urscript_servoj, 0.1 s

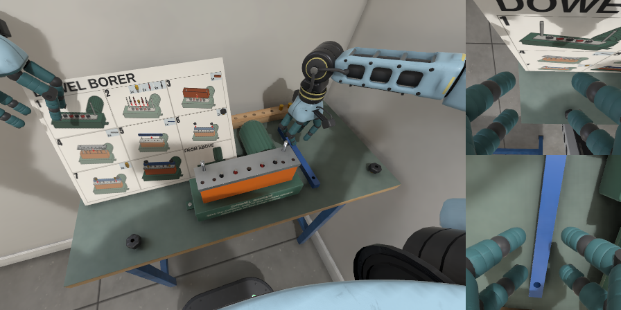R joints 116 65 -123 104 -81 80 118, 463 -325 865, -1 0 -100, -13 99 0, 28, tips 19 -22 131, 19 22 131, -19 22 131, -19 -22 131. L joints 116 44 -94 82 -73 106 -50, 509 239 1055, 0 0 -100, 0 -100 0, 45, tips 19 30 131, 19 -30 131, -19 -30 131, -19 30 131. Torso joints 603. Base. Head -17 52. Camera 126 -22 1296, 59 -18 -79, -29 -96 0
servoj([2.0312, 1.1287, -2.1408, 1.8114, -1.4161, 1.3887, 2.0573]) # right
rq_move(192) # right
set_thumb([0.019, -0.022, 0.131]) # right
set_index([0.019, 0.022, 0.131]) # right
set_middle([-0.019, 0.022, 0.131]) # right
set_ring([-0.019, -0.022, 0.131]) # right
servoj([2.0191, 0.7614, -1.6381, 1.4278, -1.2792, 1.8536, -0.8729]) # left
rq_move(153) # left
set_thumb([0.019, 0.030, 0.131]) # left
set_index([0.019, -0.030, 0.131]) # left
set_middle([-0.019, -0.030, 0.131]) # left
set_ring([-0.019, 0.030, 0.131]) # left
set_torso([0.603])
set_base([0.000, 0.000, 0.0000])
set_head([-0.2952, 0.9065])

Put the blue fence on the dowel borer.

servoj([2.0059, 1.1321, -2.1367, 1.8121, -1.4301, 1.3705, 2.1942]) # right
set_thumb([0.019, 0.030, 0.130]) # left
set_index([0.019, -0.031, 0.131]) # left
set_middle([-0.019, -0.031, 0.131]) # left
set_ring([-0.019, 0.031, 0.131]) # left
set_base([0.000, 0.000, 0.0001])
set_head([-0.2932, 0.9069])
